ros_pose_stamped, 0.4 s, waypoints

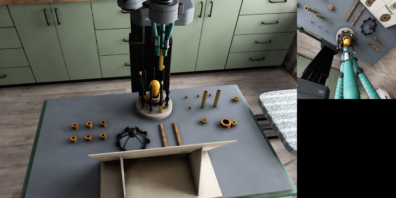R 438 19 316, 0 0 -100, 99 -13 0, 15. Base. Camera 1279 -61 863, -72 3 -69, 3 100 1
pose: {position: {x: 0.4385, y: 0.0193, z: 0.3160}, orientation: {x: 0.753, y: 0.658, z: 0.003, w: 0.000}}
gripper: {position: 0.0154}
base: {forward: 0.0000, left: 0.0000, turn_left: 0.000}

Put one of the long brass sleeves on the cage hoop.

pose: {position: {x: 0.4312, y: -0.0538, z: 0.3315}, orientation: {x: 0.674, y: 0.739, z: -0.001, w: 0.002}}
gripper: {position: 0.0099}
